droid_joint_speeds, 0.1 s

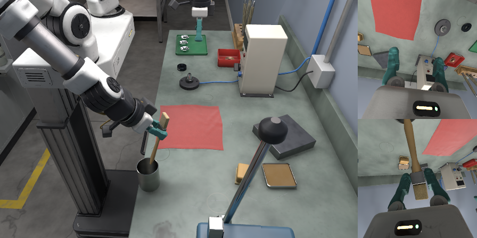R joints 114 42 56 142 13 15 -108, 300 -329 218, 52 30 -80, -50 86 0, 28. L joints -18 15 3 116 -1 49 22, 401 45 313, 0 0 -100, 0 100 0, 72. Torso joints 885. Camera 388 -832 704, -5 75 -67, 100 6 -1

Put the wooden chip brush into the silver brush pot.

[-0.17, 0.53, -0.51, -0.19, -0.29, -0.25, -0.22, 0.99, 0.00, 0.00, 0.00, 0.00, 0.00, 0.00, -0.01, 0.00, 0.000]
